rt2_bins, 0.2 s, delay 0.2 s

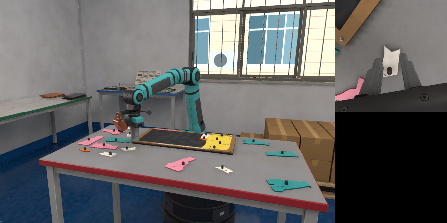R 714 -217 61, 0 1 -100, 56 83 0, 28. Base. Camera 1852 340 477, -93 -31 -21, -31 95 0

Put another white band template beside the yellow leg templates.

0 130 125 126 128 128 128 189 128 128 128
